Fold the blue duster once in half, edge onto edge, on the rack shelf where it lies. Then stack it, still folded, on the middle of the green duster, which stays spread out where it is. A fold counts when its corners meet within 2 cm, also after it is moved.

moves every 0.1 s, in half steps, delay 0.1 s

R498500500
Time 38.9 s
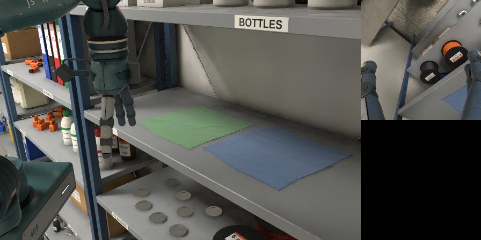C521 R472556385500600500511500599106t500437622i510562623m490562623e418517379

R498506500
R498518500e500518500
R500534500e500536500
R500542500e500544500
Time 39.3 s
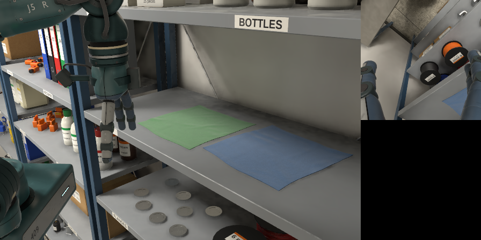C521 R472559385500600500511500599106t500437622i510562623m490562623e417519379

R500540500e500542500
R498530500e502538500
R498514500
hold
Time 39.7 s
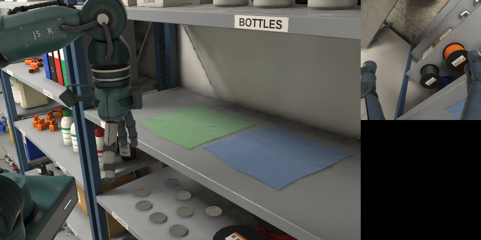C521 R472567385500600500511500599106t500437622i510562623m490562623e418528379

hold
hold
hold
R498500500501522482500t500501500i500499500m500499500
R498498502503542462500
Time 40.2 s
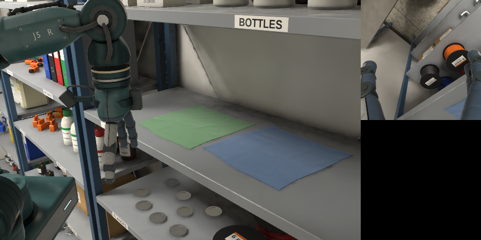C521 R472567385500600500511500599106t500437622i510562623m490562623e418528379

R496496504510552455500
R500496506519556458500
R511496509527558462500e438502481
R523496514533560465500e448494496
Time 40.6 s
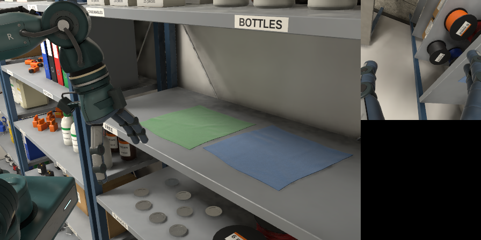C521 R473566386529596501544485589106t500438622i510561623m490561623e402529376

R532498521542560469500
R541500531550560472500
R553502536557558479500
R565506539559556485500
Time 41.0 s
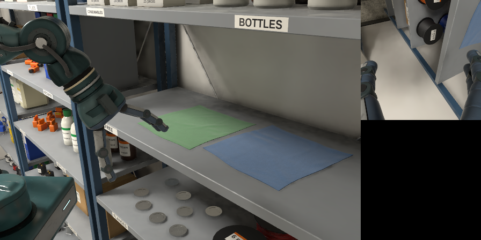C521 R479566390553584509569451553106t500438622i510561623m490561623e395528375

R570506540562554493500
R568506543564550499500
R564508541565548505500
R561508539563546511500
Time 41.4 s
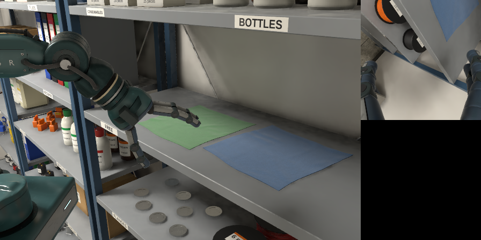C521 R496567400565573523576436488106t500438622i510561623m490561623e404528377

R555508536560544517500
R549508532556540524500
R538508527552538526500
R530508522550536526500
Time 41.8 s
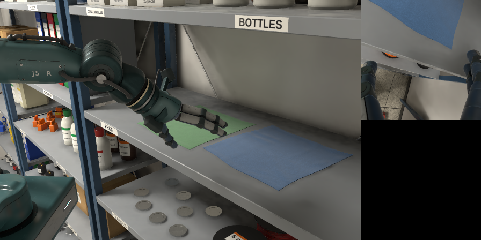C521 R506568407564570532573458445106t500438622i510561623m490561623e413530378

R521506516546532526500
R513504511540528525500
R506500505523518516500
R500500502508506505500
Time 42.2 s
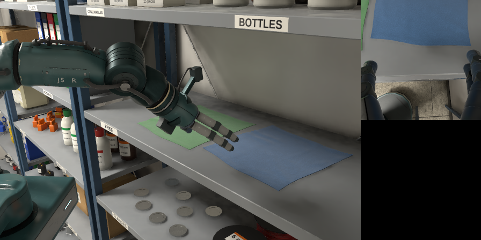C521 R511570411559570541559498419106t500438622i510561623m490561623e421532378

R498500500
hold
hold
hold
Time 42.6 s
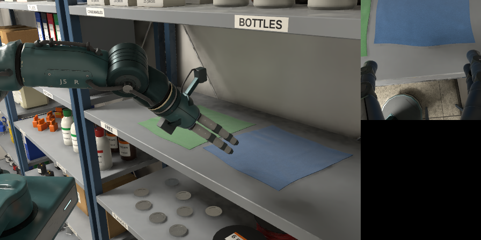C521 R511570411559569542558500419106t500438622i510561623m490561623e421532378

R526514518494500504500
R555530538489502511500
R576542550485504517500
R583548555482504520500
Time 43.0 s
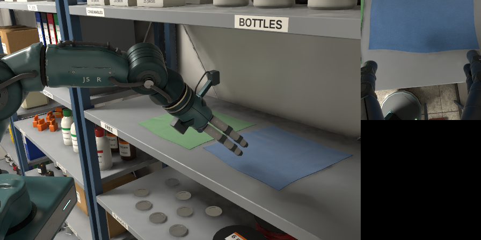C521 R519574416555575538558499418106t500438622i510561623m490561623e429533381

R576550552480504520500e613546555
R562548543481504518500
R543542531487504513500
R526536522491502509500
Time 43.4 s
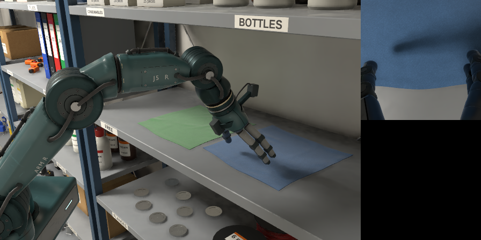C521 R536586427543587525556496417106t500438622i510561623m490561623e457543394

R513526511
R502518502
R496510496
R494508495
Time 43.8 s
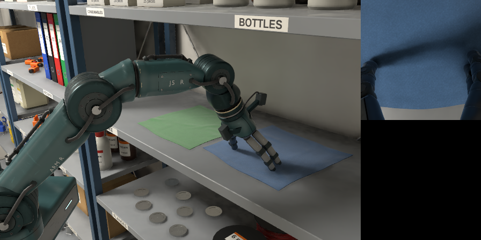C521 R537590428541588523555496417106t500437622i510561623m490561623e460545396

R493506485498498500500
R486506473498496500500
R470506456498492500500m500501500
R457506443498490500500
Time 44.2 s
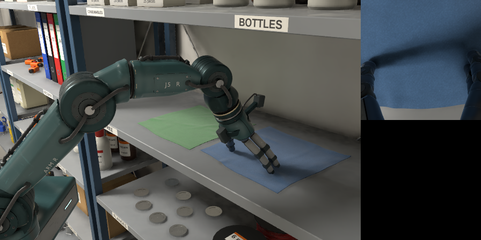C521 R534590424541588524558496418106t500435621i510561623m490561623e456544392

R449506440498490500500t500503502
R447506446498490500500
R455506460498492500500t500504502
R468506473
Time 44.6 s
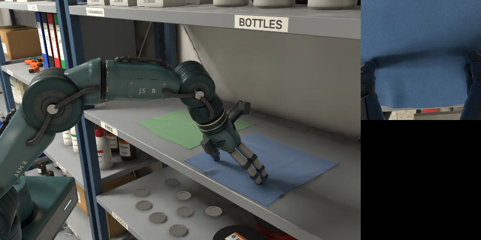C521 R526590414540588527562496422106t500436622i510561623m490562623e448541386

R483508485t500504501
R493508493
hold
hold
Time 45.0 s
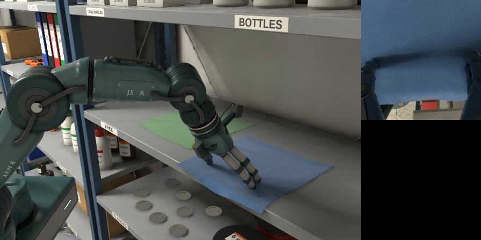C521 R522590411539588527563496422106t500437622i510561623m490562623e444539384

hold
R498492498i500499500m500499500
R498480496502504502500t500507502i500496501m500496501
R489472491525532506500t500509503i500493502m500493502
R474472480547562512500t500506502i500495502m500495502
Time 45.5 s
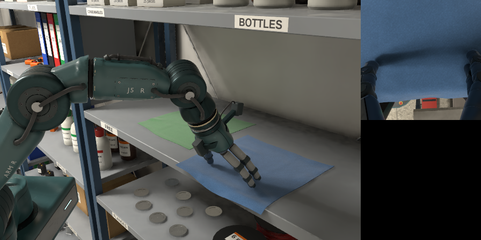C521 R522588411538588527562497422106t500440623i510560624m490561624e444539384

R455486468558578517500t500499498i500499499m500499499
R444502458558584523500t500505497i500493498m500492498
R453516464558582527500t500506498i500493498
R470526474556578528500t500509499i500491499m500491499e459498487
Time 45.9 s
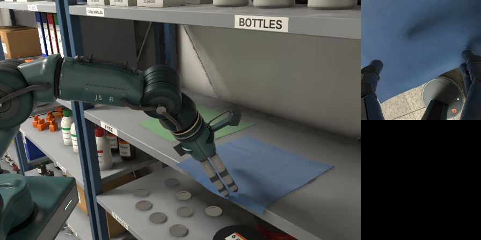C521 R513586404547580538503542409092t500446623i510552624m490553624e429534377

R487530489552572528500t500508500i500491500m500491500e481506493
R500528502546564528500t500507500i500492500m500492500
R513522513536548523500t500506500i500495500m500495500
R522516518524532518500t500506500i500496500m500493500
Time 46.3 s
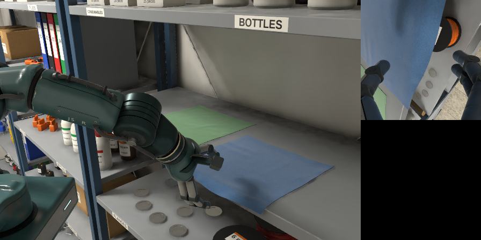C521 R511591402552575542456565438075t500455622i510544623m490544623e426535376

R526506522513516509500t500506500i500495500m500495500
R524498518t500507500i500491500m500492500
R511494511500500500500t500507500i500490500m500495500
R498490502t500507500m500492500
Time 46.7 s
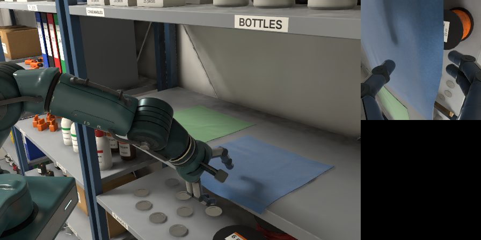C521 R516593406552574543443567453062t500462622i510538623m490538623e431536377

R494488497t500506500i500495500m500495500
R492490495t500510500i500495500m500492500
R494490497t500505500i500495500m500495500
R494490497t500505500i500491500m500492500
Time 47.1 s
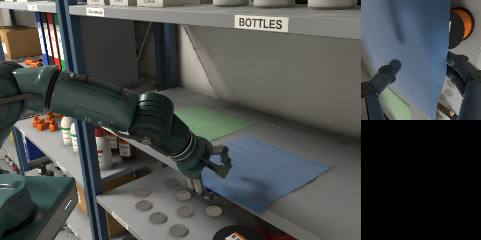C521 R516591406552574543443567453047t500470623i510530623m490531623e431536377

R494492497t500506500i500495500m500495500
R492494495i500495500m500491500
R492496495498500502500t500506500i500494500m500495500
R492498495496500502500t500506500i500491500m500491500
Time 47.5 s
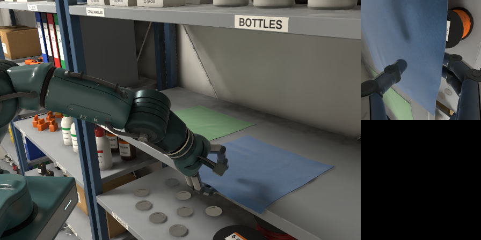C521 R515590405552574543443567453032t500477623i510523623m490523623e429535377

R494500497496500502500t500506500i500494500m500495500
R494502497498500504500t500506500i500494500m500495500
R492504495t500506500i500494500m500494500
R489508493t500506500i500494500
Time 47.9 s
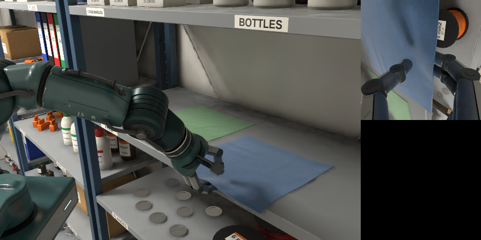C521 R513590404550576541441565452019t500483623i510516623m490516623e429534377

Rt500506500i500494500m500494500
Rt500506500i500494500m500494500
Rt500506500i500494500m500494500
Rt500506500i500494500m500494500
